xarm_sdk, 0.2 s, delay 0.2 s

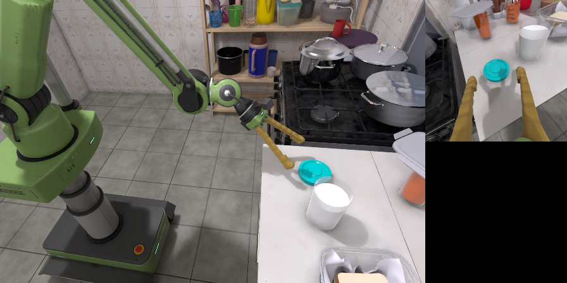R 886 -9 67, 77 -27 -58, -33 -95 0, 96. Camera 774 -527 594, -17 70 -69, 98 17 -7
arm.set_servo_cartesian([886.0, -9.3, 66.6, 179.8, -54.5, -18.8])
arm.set_gripper_position(850)

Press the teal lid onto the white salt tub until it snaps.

arm.set_servo_cartesian([921.0, -19.9, 35.8, 178.8, -54.0, -17.5])
